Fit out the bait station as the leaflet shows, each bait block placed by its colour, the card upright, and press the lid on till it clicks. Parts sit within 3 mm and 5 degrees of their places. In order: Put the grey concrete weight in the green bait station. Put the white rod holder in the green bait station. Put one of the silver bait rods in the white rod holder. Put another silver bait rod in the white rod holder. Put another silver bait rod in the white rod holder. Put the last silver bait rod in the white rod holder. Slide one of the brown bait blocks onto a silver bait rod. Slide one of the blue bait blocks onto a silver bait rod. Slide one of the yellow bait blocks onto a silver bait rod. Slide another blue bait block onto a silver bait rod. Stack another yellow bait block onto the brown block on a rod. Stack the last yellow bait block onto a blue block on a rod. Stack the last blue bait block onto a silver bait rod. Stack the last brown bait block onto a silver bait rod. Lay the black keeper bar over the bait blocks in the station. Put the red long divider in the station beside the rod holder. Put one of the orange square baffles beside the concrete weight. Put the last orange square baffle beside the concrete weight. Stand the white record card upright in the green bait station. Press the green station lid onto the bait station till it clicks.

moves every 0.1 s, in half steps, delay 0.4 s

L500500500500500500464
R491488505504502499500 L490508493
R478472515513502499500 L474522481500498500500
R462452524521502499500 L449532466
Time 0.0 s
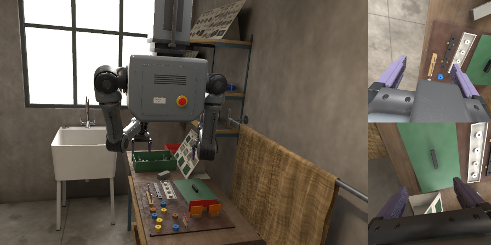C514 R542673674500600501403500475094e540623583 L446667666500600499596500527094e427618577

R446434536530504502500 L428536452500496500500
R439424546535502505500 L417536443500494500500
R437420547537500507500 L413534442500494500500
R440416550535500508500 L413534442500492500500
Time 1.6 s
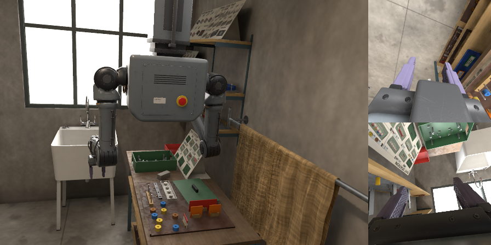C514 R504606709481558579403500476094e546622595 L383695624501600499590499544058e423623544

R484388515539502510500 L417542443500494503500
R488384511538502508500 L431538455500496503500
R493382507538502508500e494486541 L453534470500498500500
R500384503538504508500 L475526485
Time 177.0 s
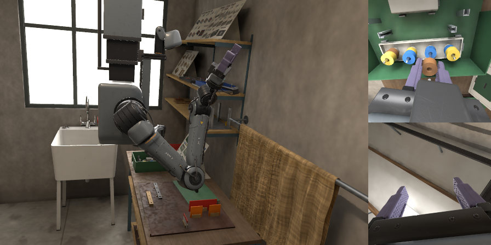C514 R546496506533414460536472589094e517626510 L469706753500600499600500505031e444643665

L504518504
L504518504
L501516501
L500516500
L500518500
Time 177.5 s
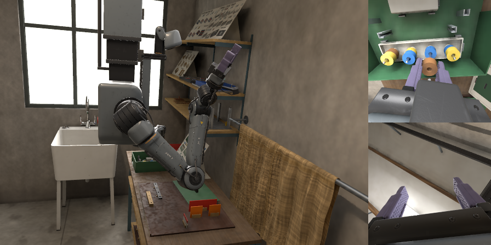C514 R546496506533414460536472589094e517626510 L470707753499600499600501505031e445643666

L501512501
hold
hold
hold
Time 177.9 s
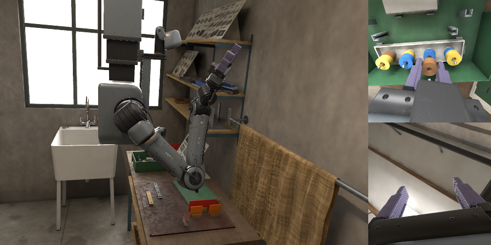C514 R546496506533414460536472589094e517626510 L470711753499600499600501504031e445643666

L499514499
L496528498
L497528500
L500522500500500500514
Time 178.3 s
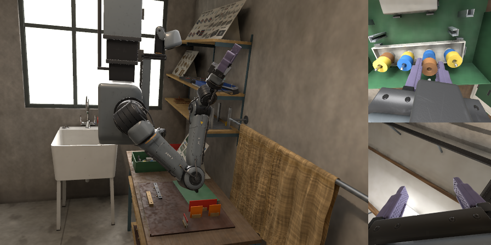C514 R546496506533414460536472589094e517626510 L470712753500600499600500504031e446642667

L500512500500500500509
hold
L499504499
hold
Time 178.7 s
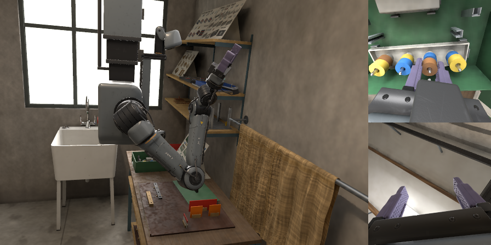C514 R546496506533414460536472589094e517626510 L470717753500600499600501504031e446642668

L500500500
hold
hold
hold
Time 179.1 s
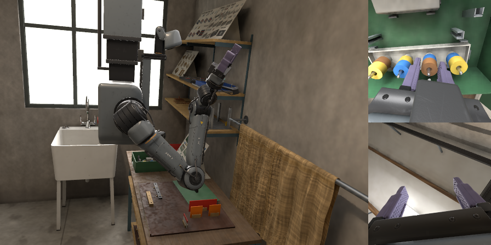C514 R546496506533414460536472589094e517626510 L470719753500600499600501504040e446642668

L500476500
L502450496500500500503
L507440472
L513444441
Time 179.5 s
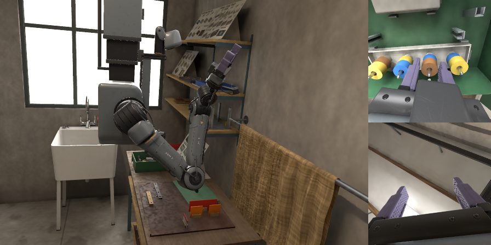C514 R546496506533414460536472589094e517626510 L470718753500600499600501504040e446642668

L520468413
L523490402500500500503
L523504396500500500495
L522508395
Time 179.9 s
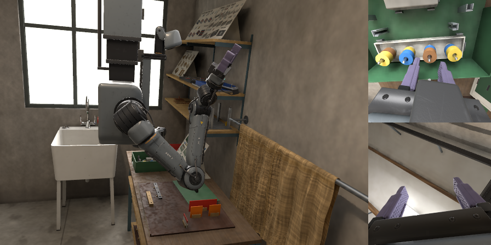C514 R546496506533414460536472589094e517626510 L471706747500600499600500504040e443646660

L521510393
L522512392497500500505
L525512392
L526510393
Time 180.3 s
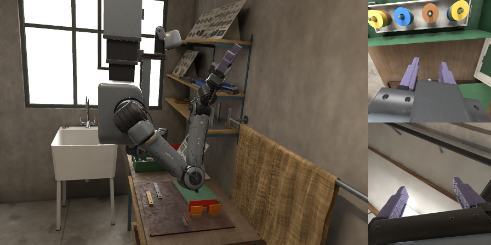C514 R546496506533414460536472589094e517626510 L476706725500600500600500504043e437652642

L526510393500498500500e460496439
L525510395e458494446
L526512396e456492462
L526512396e456492476
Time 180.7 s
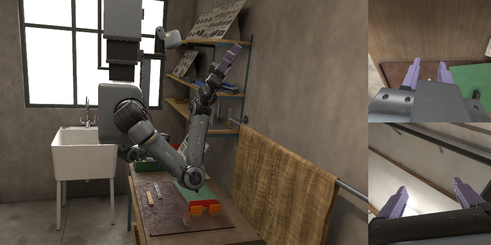C514 R546496506533414460536472589094e517626510 L481708701500600499600501504038e428653627

L528510395e455492487
L528510395e459492497
L528510395499500499500e463492507
L523512399
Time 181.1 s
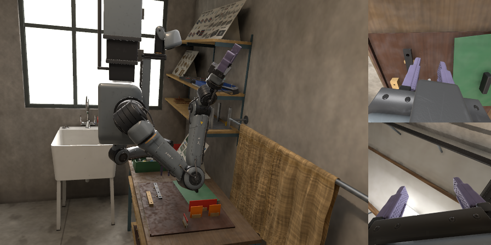C514 R546496506533414460536472589094e517626510 L487710677499600500600501505038e418652619

L517516421
L510520449
L506514478
hold
